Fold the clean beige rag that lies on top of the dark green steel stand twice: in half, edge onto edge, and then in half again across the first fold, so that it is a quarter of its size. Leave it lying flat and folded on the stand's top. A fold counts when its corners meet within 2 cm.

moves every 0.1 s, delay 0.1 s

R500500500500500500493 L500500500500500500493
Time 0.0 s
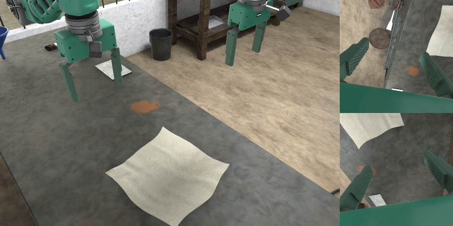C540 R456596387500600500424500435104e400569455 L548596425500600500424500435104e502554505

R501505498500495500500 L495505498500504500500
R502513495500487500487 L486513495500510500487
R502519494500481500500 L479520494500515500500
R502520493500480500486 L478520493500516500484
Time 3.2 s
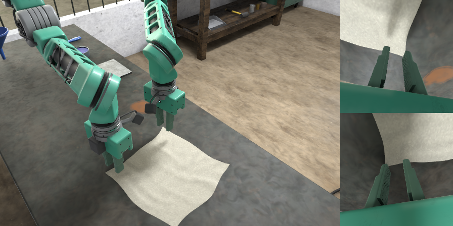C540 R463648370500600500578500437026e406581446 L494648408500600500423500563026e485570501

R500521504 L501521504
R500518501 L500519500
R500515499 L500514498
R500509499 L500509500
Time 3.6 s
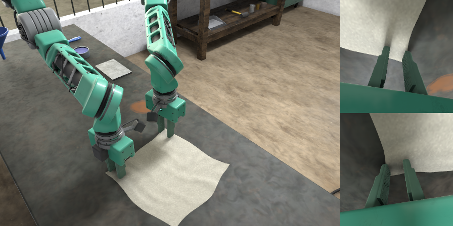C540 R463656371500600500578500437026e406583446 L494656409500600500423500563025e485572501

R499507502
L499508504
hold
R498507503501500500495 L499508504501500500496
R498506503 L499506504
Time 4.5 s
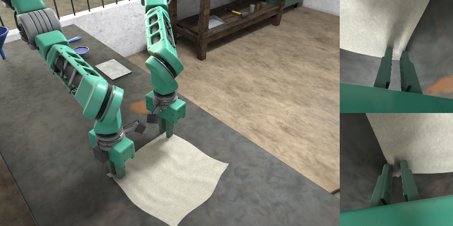C540 R463656371500600500578500437015e406583446 L495656409500600500423500563013e485572500

R501502500500500500500 L502502500500500500493
R501502499500500500497 L502502499
R502502498 L502502498500500500495
R503501498500500500495 L502502499
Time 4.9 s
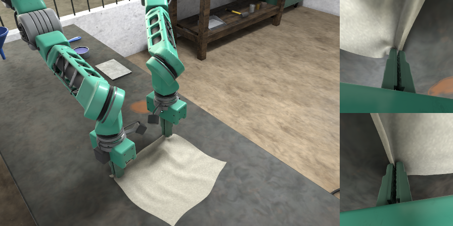C540 R464657371500600500578500437004e406583446 L495656408500600500423500563002e485573500

R502502498 L502502499
R502502498 L503503499
R503502498 L504503498
R503502498
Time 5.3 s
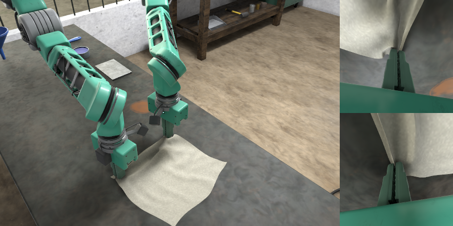C540 R465657370500600500578500437002e407583445 L496657407500600500423500563001e486572499

hold
L500503501
hold
hold
R498494501 L498495502
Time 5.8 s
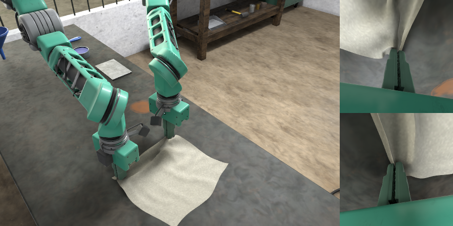C540 R465657369500600500578500437002e408583444 L497657407500600500423500563001e486572498

R495483501e499500501 L496484501e498493503
R492468500e498501502 L493469500e497489504
R490458499e497502502 L490458499e496487505
R487453501e498502501 L486453502e495487506
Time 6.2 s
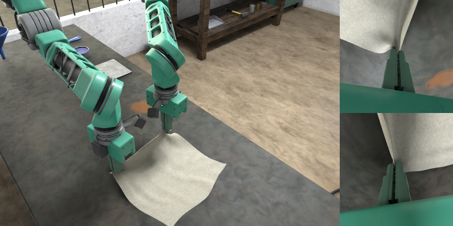C540 R463648369500600500578500437002e407583445 L495648407500600500423500563001e485570500

R483451505e497502502 L483450504e494486507
R481451507e497502502 L481451506e494485507
R480452507 L480452507
R484450506 L484451506
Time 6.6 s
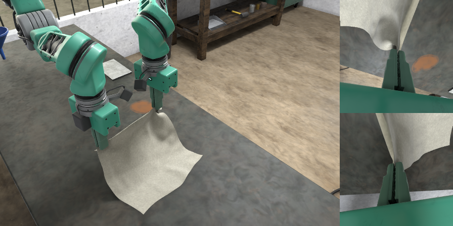C540 R456628371500600499578499437002e404584447 L488628409500600499423500563001e483564503

R488448504e499488501 L488449504e497490500
R499452495e502493496 L500453496e500493490
R512458485 L512457485
R524478477 L523479478
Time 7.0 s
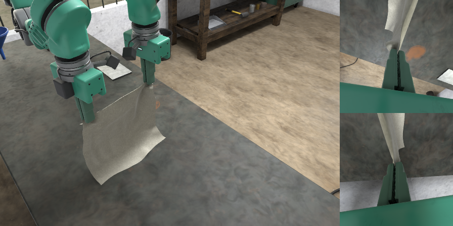C540 R453608371501600499578499437002e404580446 L485608409500600500423500563001e482560503

R530505474 L530505474
R530529477 L530530477
R529537478 L529537477
R528540477 L528540477
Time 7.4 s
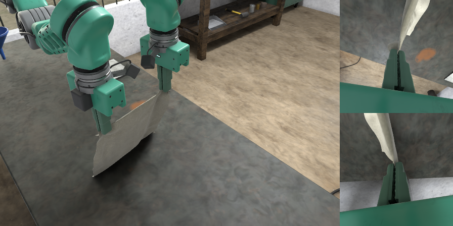C540 R465611361499600501578501437002e413577435 L496611399500600501423499563001e486557493

R526541479 L526541478
R521538483 L521539483
R517533487 L516534487
R511523491 L511523491
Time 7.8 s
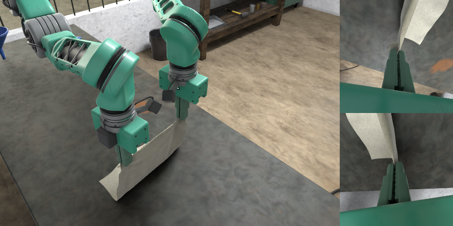C540 R475627353499600501578501437002e419580428 L506627391500600501423499563001e490559484

R505511496 L505511495
Re499479501
hold
hold
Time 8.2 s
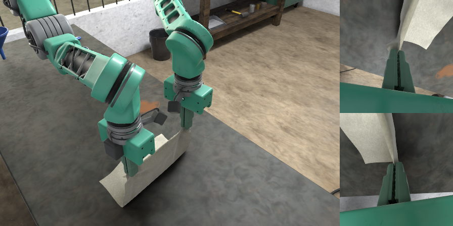C540 R477631352500600500578500437002e421580427 L508631389500600500423500563001e492560482

R499502500501500501500 L499502501500500501500
R494511504504501505500e501498498 L493511505504500504500e502504495
R487521509507502509500 L487522509508501509500
R480529514509502511500e503497497 L481529513509502511500e504505488
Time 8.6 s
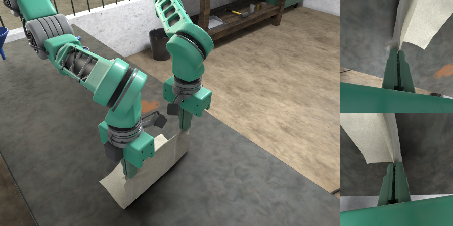C540 R475634353496600503577506437002e421580426 L507634390496600504423495563001e492560481

R477531516510502511500 L478530516509502512500
R474531521509501510500 L474531521509501511500
R474528522507500508500e497503503 L474528521507500508500e497516503
R477526520 L478525519e493527513
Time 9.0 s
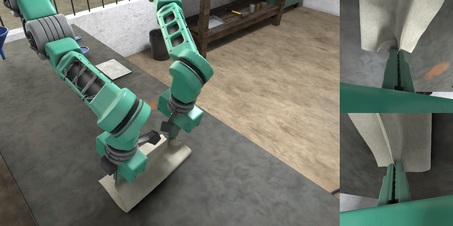C540 R465646360481597516574525437002e421580425 L497647397481597517427474563001e493562477

R482523515500500500500e485520517 L483524516499500499500e495518511
R491518508494500494500e491516510 L491517508494500494500e488528525
R498511501490500489500e477525528 L498511501490500489500e493522519
R501506499487500486500e474528532 L501507500488500486500
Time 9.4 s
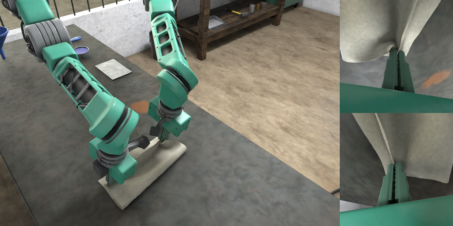C540 R460655364486598511575518436002e414588434 L492656402487598512425482564001e488574487

R500505500488500486510e484518521 L501504499488500486510e487529533
R501501500493500491508 L500502501492500491508
R501499499497500496516 L501500499497500496517
R500498500 L500499500
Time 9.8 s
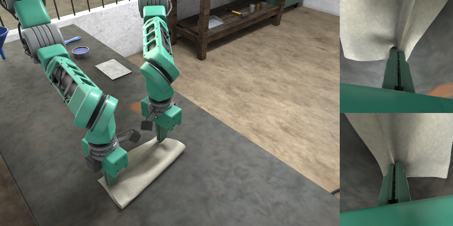C540 R460656365499600501576501435002e407592442 L492656402500600500424500565001e484581495

R499498500499500500524 L499498501500500500523
R497499502 L498498502
R497499503500500500500 L498499503
R498499502 L498500502
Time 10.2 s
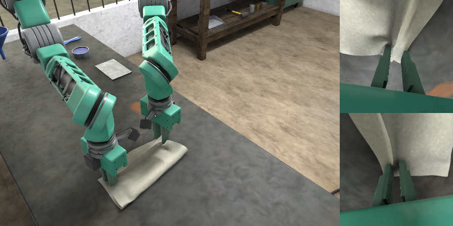C540 R459656365500600500576500435016e406593443 L491655402500600500424500565025e484582496

R498499502 L498501502
L498501502
hold
hold
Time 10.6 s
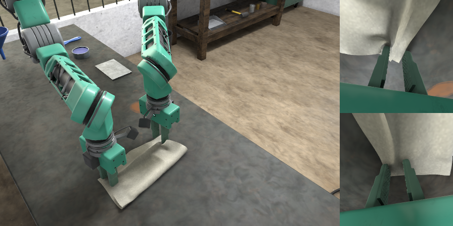C540 R458655366500600500576500435026e406593444 L490655403500600500424500565025e484582497

hold
R498487501 L499487501
R498474502500502500500 L498474502
R500473500500508500500 L499473500
R502483498500514500500 L501484499
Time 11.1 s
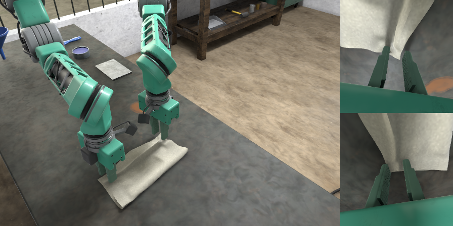C540 R458650366500600500575500434026e405593445 L490650404500600500424500565025e484582498

R503490497501518500500 L503491498
R503493497500520500500 L503495497
R503496497500520500500 L503497497
R503497498500520500500 L502497498
